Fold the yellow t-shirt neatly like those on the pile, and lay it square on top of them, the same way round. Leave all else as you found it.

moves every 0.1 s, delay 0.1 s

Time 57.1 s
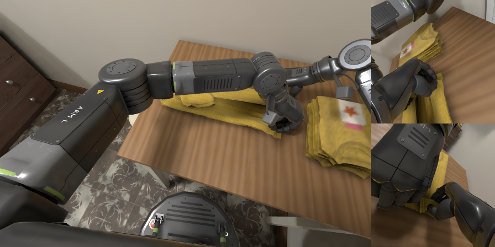C561 R576616340500600500407500538004t516541620i520559624m504563623r488562622l472563609e618587262 L568616312501600500402501521001t516456620i521442623m504438623r488438622l472437609e467568313

R497502500t501507498i500494499m500496500r500498500l500498500 L496502501t501494498i500505499m500503500r500503500l501503500
R497502500t501508497i500494498r500498500l500498500 L496502501i500506498m500503500r500503500l501503500
R497502500t501509497i500494498m500496499r500497500l500498500 L496502500t501493498m500503500
R496502500i500493498 L496502500i500506498r500502499l500502500
R496502500l501499500 L496503500i500507498m500503500
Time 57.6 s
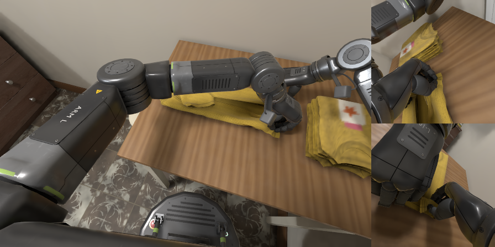C560 R575616340500600500407500538003t517541621i521558624m504560624r488559622l472560609e617587263 L567616312501600500402501521000t516456620i521442624m504441623r488442622l473440609e466569313

R497502500t500510496l501499500 L496502500t501492497
R497502500t500511496m500497499r500499500l500498500 L495502501r500501500l500501500
R496502500 Li499508498l500501500
L496503500m500503500r500502500l500501500
Ri500492497m500496499 Lt501491496l500501500
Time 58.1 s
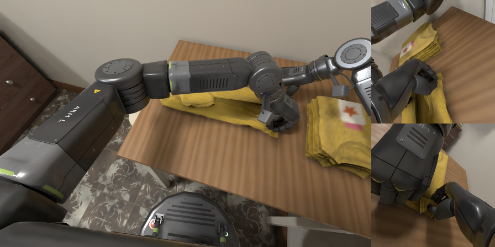C560 R574616341500600500407500538002t517541621i521558624m504559624r488556622l472558609e617587263 L566616313501600500402501521000t516456621i521443624m504442623r488444621l473443609e465569314

Rr500499500 L498502500i500508497m500503500l500501500
L498502500t501490496m500503500r500501500l500501500
hold
Rt500512496 Li499508497m500503500r500501500l500501500
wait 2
R497495500r500499500l500499500 L495495501500500501500m500503500
R494487501500500499500 L493488502
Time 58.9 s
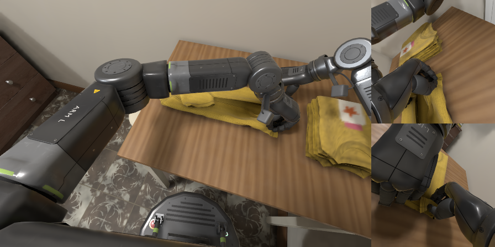C560 R574616341500600500407500538002t517541622i521558624m504559624r488555622l472557609e617587264 L566616313501600500402501521000t516456621i521444625m504443624r488446621l472445609e465569314

R492483501m501496499 L492483502t501490496i500509497m500504499r500501500e495485504
R492481501i499491497 L492481501l500501500e494479505
R492481501 L492481501500500499500t501492497r500501500e493483504
R491483501499500499500t500512495r500499500 L492483501i499508497e493490503
R490483502m500496498l500499500 L491483502m501503499r500501500l500501500
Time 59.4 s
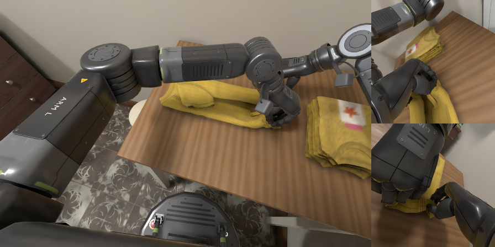C560 R570608342501600500407501538001t517542622i521558625m505558624r488555622l472556609e616585267 L562608314501600500402501521000t516453620i521445625m504445624r488447621l472446609e461562316

R490483502500500499500 L490484502499500499500t501492497
R490483502500500499500 L489483502
R489484502m500496499 L489484503500500499500i500509497
R489485502500500499500 L489484503500500499500t501491497
R489485502i499490497 L489486503500500499500r500501500
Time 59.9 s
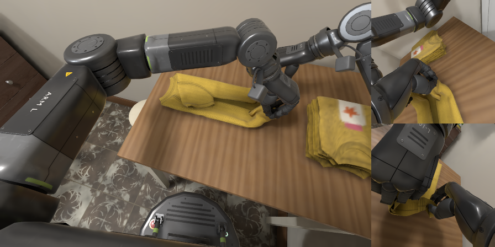C561 R565599343503600499407503538001t517542622i521558625m504558625r488554622l472556609e614581272 L557599315503600499402503521000t516453621i521445625m504445624r488448621l472446609e456558317

R493491501 L492491501t501491496m500504498l500501500
R497496500t501513495m500496498 Li499510496
Rr500499500 Lr500501500
Rl501499500 Lt501491496
Rm500495499
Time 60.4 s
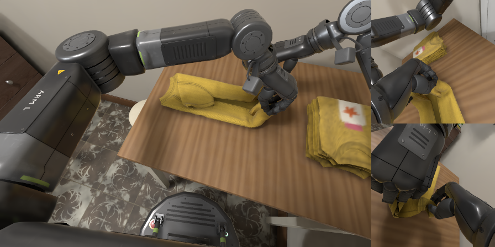C561 R563596344503600499407503538001t516541622i520558625m504557624r488553622l472555609e612580275 L555596316503600499402503521000t516452621i522445625m504447623r488449621l472447609e453557317

L499499499m500502500
Ri500489496 Lt499507503i499503500m500500502r500503500l500504500
Rt501514495 Lt499505504i499504501m500501502r500499500l500502500
Rr500499500 Li499505500m500502501l501499500
Rl500499500 Lt501498499i499504498r500498500
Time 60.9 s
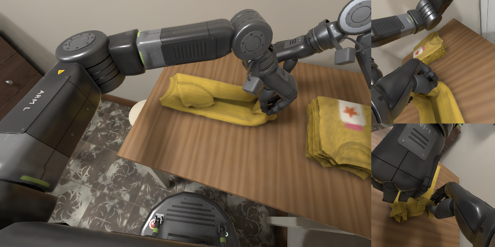C561 R563596344503600499407503538001t517541623i521557625m504557625r488553622l473555609e612580275 L555596316503600499402503521000t515457624i521446627m504448625r488450621l472450609e453557317

Rt501515494m501495497 Lt501489496i499508497m500504499l500498500
R498498500t501514494 L498498499500500499500t502485494i499510496m500505498
R494491501499500499500t500513495i499489497m500495498 L494491500500500498500t501495499i500505499m500502499
R490486502t500512495i499490497 L490486501499500498500t501498500i500504499
R492490502t500511496m500496498 L492490501
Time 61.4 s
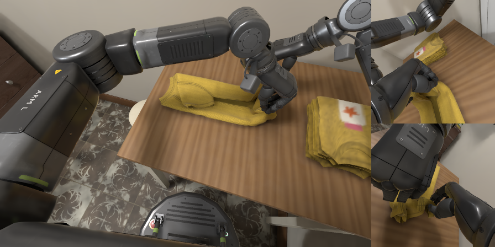C561 R561594344504600498408504538001t517541623i521557626m504557625r488552622l473554609e611579276 L553594316505600499402505521000t515456624i521447626m504450625r488449621l472447609e452557317

R497497500m501496498r500499500l500499500 Lt501498499
Lm500501500
R500499499t500511496
hold
hold
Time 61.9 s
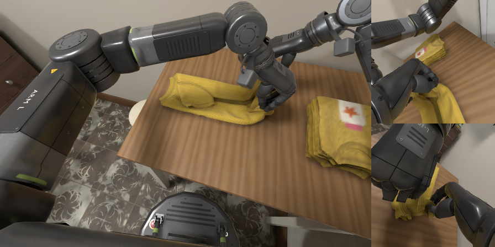C561 R560593345504600498408504538001t516541623i521557626m504557625r488551622l473553609e610578277 L552593317505600498402505521000t515457624i522448626m504450626r488449621l472447609e450556318

Lt500497499i500503499
Ri500491497
hold
Li499503499
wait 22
R501500498 L501499498i500503499
R504502497 L504499497t501499499i500501499m500499499r500499500l500499500
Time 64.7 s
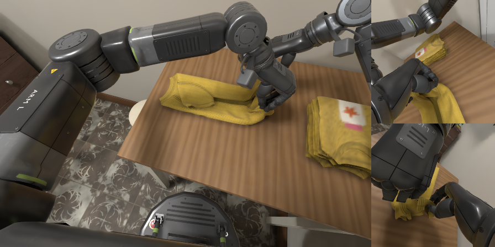C561 R560593345504600498408504538001t517541623i521557626m504557625r488551622l473553609e610578277 L552593317505600498402505521000t514457624i521448626m504450626r488449621l472447609e450556318

R506504497501500501500 L506499496501500501500t500505500i500495500m500493500r500494500l500494500
R507505497 L507500495501500502500t500503500i500498500m500497500r500497500l500497500
R508506496500500501500 L507501495t500507501i500494500m500493501r500493500l500494500
R508506496500500501500 L508501495500500501500t501503501i500498500m500497500r500497500l500497500
R508508496501500502500 L509502495501500502500t501508501i500493500m500492500r500492500l500493500
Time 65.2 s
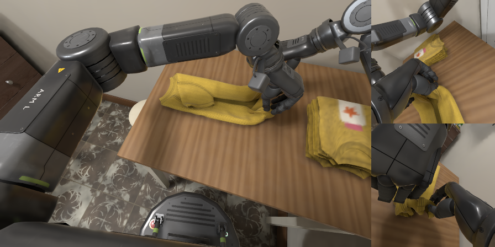C561 R565596343502600499408503538001t517541623i521557626m504557625r488551622l473553609e613580274 L556593315503600499402503521004t514463624i521443626m504443626r488443621l472441609e454555317

R509509496 L510502495501500502500t500502500i500498500m500498500r500498500l500498500
R510509496 L510503495t500506500i500494500m500494500r500494500l500494500e513495498
R509509497501500501500 L510503495500500501500t500501500i500499500m500499500r500499500l500499500e512493498
R508510496 L509503496t500506500i500494500m500494500r500494500l500494500
R508511496500500500500 L510504496t500501500i500499500m500499500r500499500l500499500
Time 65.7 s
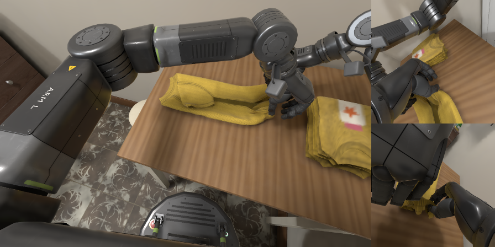C561 R570602342500600500407500538001t517541623i521557626m504557625r488551622l473553609e615582269 L562595313500600500402500521016t515469625i521438626m504437625r488437621l472435609e461553316

R508510496 L509506496t500506500i500494500m500494500r500494500l500494500
R507510497 L509507495t500501500i499499500m500499500r500499500l500499500
R506510497 L508506496t500506500i499494500m500494500r500494500l500494500
R506510497 L507506497t500501500i500499500m500499500r500499500l500499500
R505508497 L506506497t500506500i500494500m500495500r500495500l500494500
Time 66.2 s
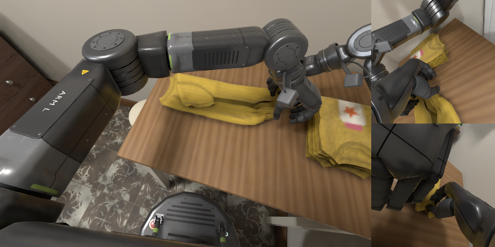C561 R574608340500600500407500538001t517541623i521557626m504557625r488551622l473553609e617584265 L568599311500600500402500521029t515475625i521431626m504431626r488430622l472429609e467555315

R504507498 L505505497t500509500i500492500m500492500r500492500l500491500
R502503499
L500499499
hold
hold
hold
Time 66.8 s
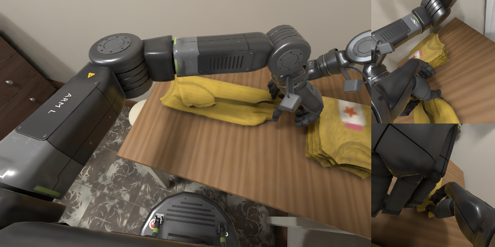C561 R576611340500600500407500538001t517541623i521557626m504557625r488551622l473553609e618585263 L570601310500600500402500521046t515484625i521423626m504422626r488422622l472420609e469556314

hold
L492499500501498500500
L485498502501495500500
L480498503500493500500
L477498504500493500500e478495506
L475498504500492500500e475494505
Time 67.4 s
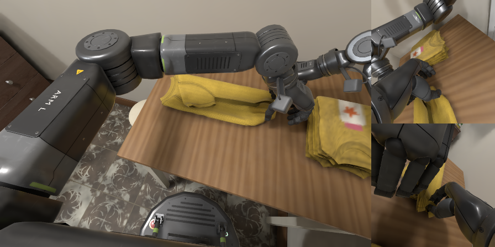C561 R576611340500600500407500538001t517541623i521557626m504557625r488551622l473553609e618585263 L563601311500600500401500514046t515484625i521423626m504422626r488422622l472420609e463555316

L475498505500492500500e475495504
L476498504500492500500e476496503
L476499504500492500500e477497503
L480498504500494500500e481497501
L483498503500495500500
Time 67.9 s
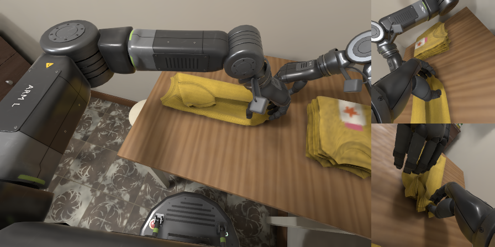C561 R576611340500600500407500538001t517541623i521557626m504557625r488551622l473553609e618585263 L551600314500600501400500499046t515484625i521423626m504422626r488422622l472420609e449552318

L490498500500497500500
hold
R499499499
hold
L500498500
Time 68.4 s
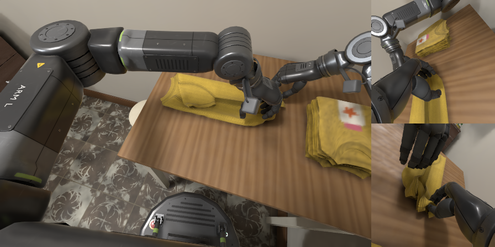C560 R576612340500600500407500538001t517541623i521557626m504557625r488551622l473553609e618585263 L547601315500600500400500495046t515484625i521423626m504422626r488422622l472420609e445552318

L504498500502500500500
L510499500504501501500i500499500m500499500
L513500501506502501500
L515500502507502501500
L516500502508502501500
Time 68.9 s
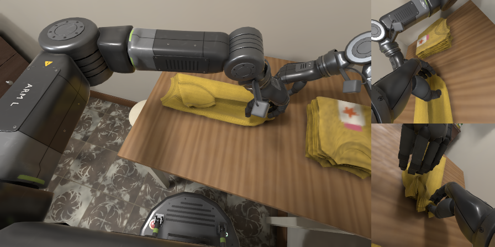C560 R576611340500600500407500538001t517541623i521557626m504557625r488551622l473553609e618585263 L552601316499600507400499497047t515484625i521422626m504422626r488422622l472420609e449551318

L516501502508502501500t500501500r500499500
L516502503508502501500
L516502504509503501500i500499500r500499500l500499500
L515503504509503501500
L514505504508502501500
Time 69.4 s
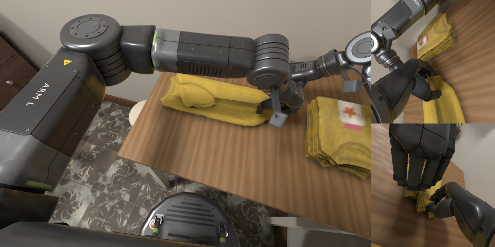C560 R576612340500600500407500538001t517541623i521557626m504557625r488551622l473553609e618585263 L561602319497597522400496501048t515485625i521422626m504421626r488421622l472419609e460550317

L513509504508501500500e516513496
L511514504507500500500t500501500m500499500r500499500e514518496
L507517503505500500500e509520497
L503518502504500500500e506522497
L500518500e503520497
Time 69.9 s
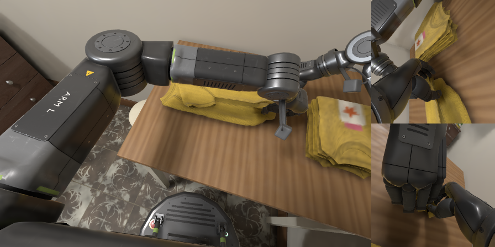C561 R576611340500600500407500538001t517541623i521557626m504557625r488551622l473553609e618585263 L567609322496594534400495502050t515486625i521421626m504421626r487420621l472419609e467555315

L499515499
L499509499
L499503499
hold
hold
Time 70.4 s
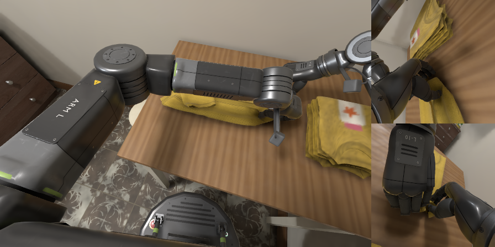C560 R576611340500600500407500538001t517541623i521557626m504557625r488551622l473553609e618585263 L568615322496594535400495502050t514486625i521421626m504421626r487420621l472419609e468561314

hold
hold
Lt501500499
L498499500
hold
Lt501501500
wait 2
L499501499
L499502499t500498501i500502500m500502500r500502500l500502500
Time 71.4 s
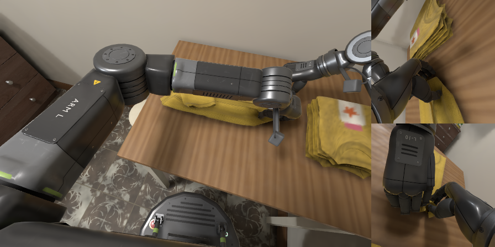C560 R576611340500600500407500538001t517541623i521557626m504557625r488551622l473553609e618585263 L567615322496594535400495502050t515486624i521421626m504421626r487420621l472419609e467561314

L499502499t500494500i500504499r500507500l500506500
Lt501487499i500508499m500504499r500507500l500506500
Lt501484498i500509499m500505499r500506500l501505500
Lt501486498i500508499m500505499r500504500l501504500
Lt501492498i500505499m500505499r500505500l500505500
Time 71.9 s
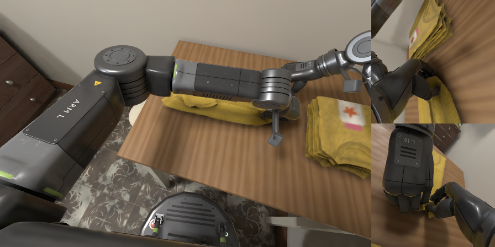C560 R576611340500600500407500538001t517541623i521557626m504557625r488551622l473553609e618585263 L567616322496594535400495502030t515473623i521430625m504426625r488428622l472426609e468562314

Lt501498500i500503500m500504500r500506500l500506500
Lt500502501
L498499499t500501501m500502501r500503500l500503500
Lt501498500i500502500m500503500r500503500l500503500
Lt501500500r500503500l500503500
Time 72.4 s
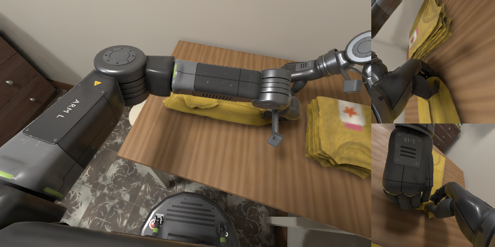C560 R576611340500600500407500538001t517541623i521557626m504557625r488551622l473553609e618585263 L567616322496594535400495502022t515469623i521434625m504431625r488434622l472433610e467562314

Lt501499500i500502500m500502500r500503500l500503500
Lt501497500i500503500m500502500
Lt501495500m500502500r500502500
L498500499t501490497i500506498m500504499r500502500l500502500
Lt501488496i500507498m500505499r500503500l500503500
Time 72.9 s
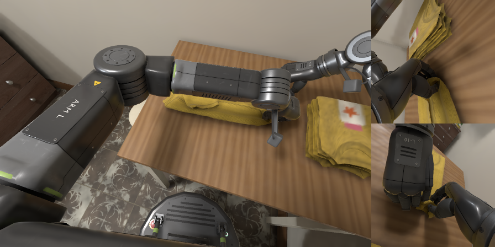C560 R576611340500600500407500538001t517541623i521557626m504557625r488551622l473553609e618585263 L567616322496594535400495502015t515467623i521438625m504434625r488438622l472436610e467562314

Lt501489497r500503500
Li500504499m501503499
Li500504499r500502500l500501500
L499500499t502494498i500505499m500503500r500502500l500502500
Lt502493498
L498500499i499506499m500503500r500502500l500502500
Lt502492497m500503499r500502500l500502500
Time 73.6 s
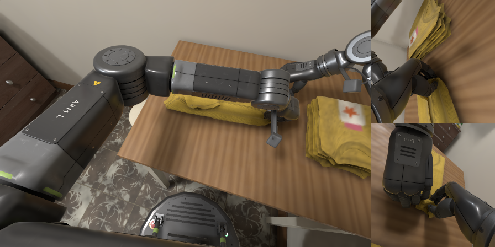C560 R576611340500600500407500538001t517541623i521557626m504557625r488551622l473553609e618585263 L567616322496594535400495502004t515460622i521442624m504440624r487442622l472440610e467562314

Li500507498m500503499r500503499
Lt502492497i500507498m500504499l500502500
hold
Lt502491497
Li500507498r500502500
hold
Lm500503499l501501500
Li499508497
L498500499499500501500t501490497m500504499
hold
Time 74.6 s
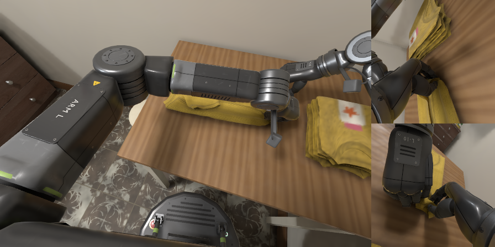C560 R576611340500600500407500538001t517541623i521557626m504557625r488551622l473553609e618585263 L567616322496594535400495502002t515459622i521443625m504442624r487445622l473444610e467562314

L499500499500500500500r500502500l500501500
hold
Lt502489496i500509497
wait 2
Li499509497m501504498l500501500
L498500499500501500500r500502499
L498498498498502500500
L499496496496502500500m500504499
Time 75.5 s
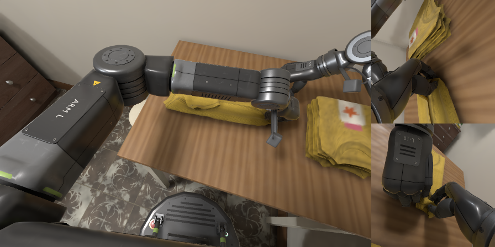C560 R576611340500600500407500538001t517541623i521557626m504557625r488551622l473553609e618585263 L567616321496594534400495503001t515459622i521443625m504442625r487446622l473446610e467562314

L499495495495503499500
L498493494495504499500
L498493494494505499500
L499493493494505499500
L499494493493505500500
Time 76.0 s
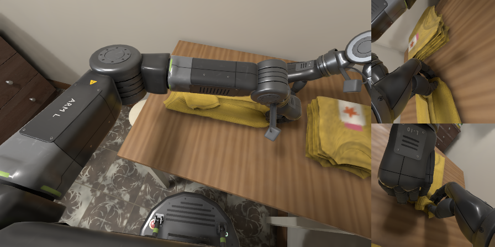C561 R576611340500600500407500538001t517541623i521557626m504557625r488551622l473553609e618585263 L566614319499597526401496510000t515459622i521444625m504443625r487447621l473446610e465562314

L498494493493506500500
L498495493493506500500m500504499
L497496493493505500500
L497497493493505500500t501489496i499509497
L498497494494505500500l500501500
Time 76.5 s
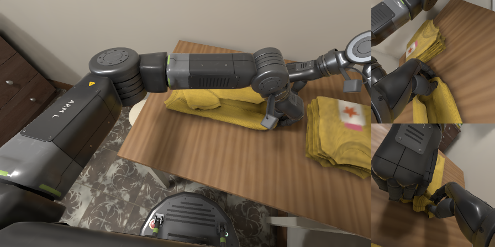C561 R576611340500600500407500538001t517541623i521557626m504557625r488551622l473553609e618585263 L566612315501599513402498520000t515459622i521444625m504444625r487448621l473446610e465564314

L498497495495504500500t501488496r500501500
L498498496497502500500i499510497
L498499497498501500500
Lm500504498r501501500l500501500
Lt502487495i500511496
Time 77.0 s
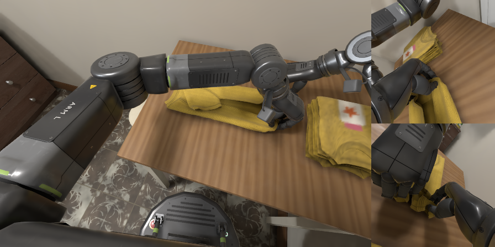C561 R576611340500600500407500538001t517541623i521557626m504557625r488551622l473553609e618585263 L565611312501600505404500527000t515459623i521444626m504444625r487449621l473447610e465566314

Lm501505498r500501500
R498495500 L498496500
R495486500 L496490501501500499500e497491503
R492479501 L493484501t501487495e493482505
R490476502500500499500 L491482501500500499500e492481505
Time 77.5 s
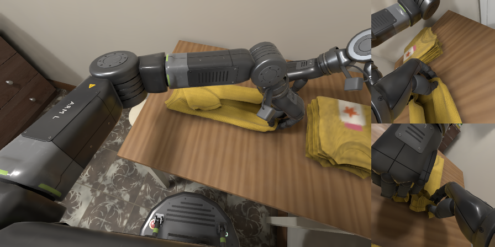C561 R575609340500600500407500538001t517541623i521557626m504557625r488551622l473553609e618584264 L565609313502600505404500527000t516459623i522444626m504444625r487450621l473448610e464564314

R490476502 L491482501499500499500e492487503
R489477502499500499500 L490483502499500499500e491492503
R488478503 L490483503499500498500
R487478503500500499500 L489484502
R486478503500500499500 L488484503500500499500
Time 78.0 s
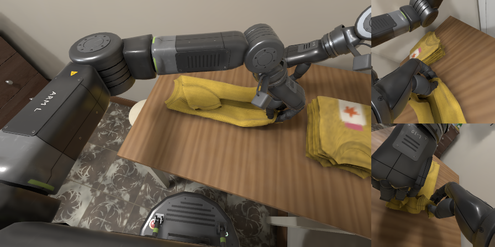C561 R570597342501600499407501538001t517541623i521557626m504557625r488551622l473553609e615580270 L560600314504600504404503527000t516459623i522445626m504444625r487450621l473448610e458557317

R485479503499500499500 L487485503499500499500
R484481504499500499500 L486486503499500498500
R483482504500500498500 L485486503499500498500
R482483505 L485487503499500498500
R482483505500500499500 L485488504499500498500
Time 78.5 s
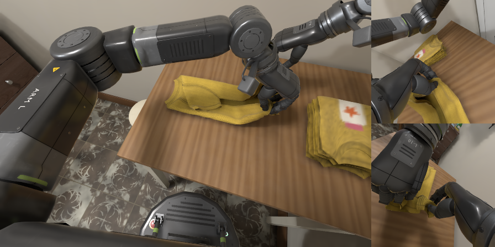C561 R562586344503600498408504538001t517541623i521557626m504557625r488551622l473553609e611575278 L554593316507600503404506526000t516459623i522445626m504444625r487450621l473448610e451555318

R482485505499500499500 L484489504499500498500
R481486505499500498500 L483489504499500498500
R480487505 L483490504499500498500e483497500
R480488505500500499500 L483491504499500498500e484500499
R480491505500500498500 L483492504499500498500e485507498
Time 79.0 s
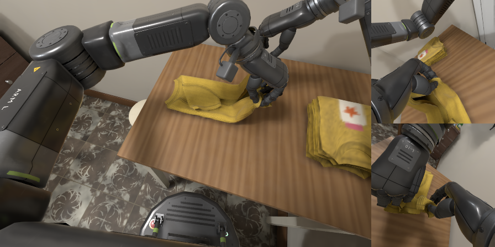C561 R553579347506600497408507538001t517541623i521557626m504557625r488551622l473553609e604570286 L546587318511599501404510526000t516459623i522445626m504444625r487450621l473448610e442554318

R479492505 L482494505499500498500
R478494505500500499500 L481495505499500498500
R478495506500500498500t500511496 L482496505499500498500
R479496506 L482497505499500498500
R479497505500500499500 L482498504499500498500
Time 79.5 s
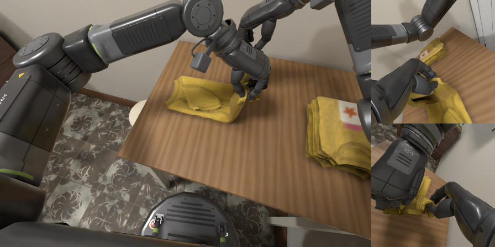C561 R542576351509600497408510538001t517541623i521557626m504557625r488551622l473553609e597567293 L537585321515599500404515526000t516459623i522445626m504444625r487450621l473448610e433558317

R479499505499500499500 L482499504499500498500
R479501506499500498500 L482501505499500498500
R479503506 L482502505499501498500
R479505505500500498500 L482503505499501498500
R480506505 L483503504499500498500
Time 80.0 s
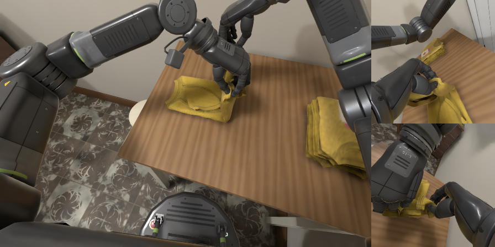C561 R531577354512599495408513538001t517541623i521557626m504556625r488551622l473553609e588565297 L527585324519598498405519526000t516459623i522444626m504444625r487450621l473448610e424561314

R481507505500500499500 L483504504499500498500
R481509505500500499500 L483506504499500498500
R481510505500500499500 L485507504499500498500
R482511504500500499500 L485508504499500498500e487506494
R483512504500500499500 L485509504499500498500e487506494
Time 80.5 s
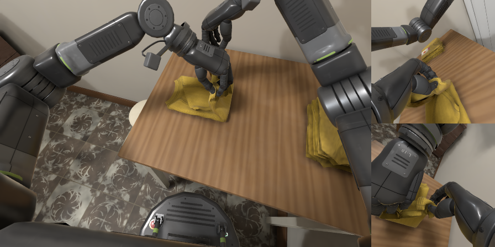C561 R521582358514599494409515537001t517541623i521557626m504556625r488551622l473553609e580565301 L518589327523597496406523526000t516458623i522444626m504444625r487450621l473448610e416566311

R484513504500500499500 L486510503499500498500
R485515504500500499500 L487510503499500498500
R486516504500500499500 L488510503
R487517503500500499500 L489512503499500499500
R487517503500500499500 L489513503
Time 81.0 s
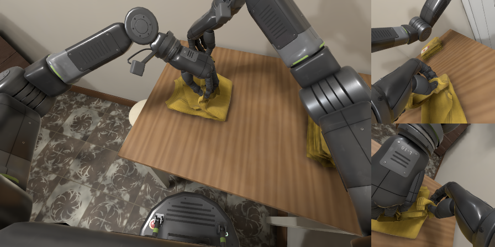C561 R513589360516598494409518537001t517541623i521557626m504556625r488551622l473553609e572567302 L512593329526596494407527525000t516458623i522444626m504444625r487450621l473448610e409570307

R488518503500500499500 L490513503500500499500
R490516502 L492511502500500499500
hold
R500501499
hold
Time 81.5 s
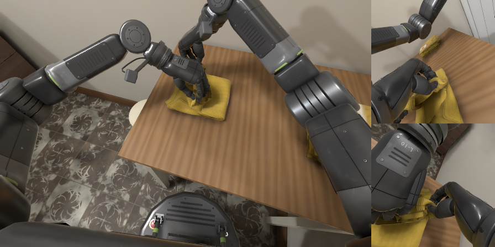C561 R506598362518598493409519537001t517541623i521557626m504556625r488551622l473553609e567570302 L506600331528596493408529525000t515458623i522444626m504444625r487450621l473448610e406574304

hold
hold
hold
R502498499 L502499499
hold
hold
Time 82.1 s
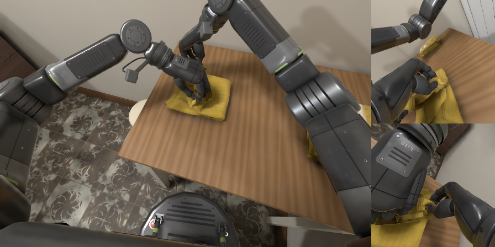C561 R507598362518598493409519537001t517541623i521557626m504556625r488551622l473553609e568570302 L507600331528596493408529525000t515458623i522444626m504444625r487450621l473448610e406574304

R501499499
hold
R502498498 L501499499
R512490495e511495499 L510494496500501501500
R526479491500500501500 L521487492500501503500
R536472488500500503500 L528482490501500504500
R540471486500500503500 L531481489501500504500e524483515
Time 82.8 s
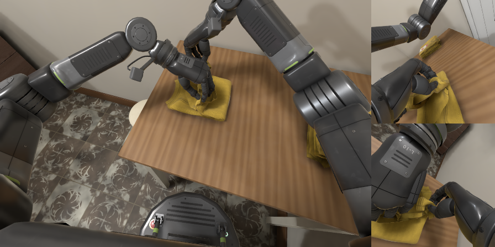C561 R512594360518598493409519537001t517541623i521557626m504556625r488551622l473553609e574569301 L511598329526596493407527526000t516458623i522444626m504444625r487450621l473448610e411572306

R540472486501500503500 L531481489501500504500
R540475486501500503500 L530483490502500504500
R538480487500500503500 L528488490502500505500
R534485488501500503500 L526491490501500504500
R529492490 L523495491501500503500
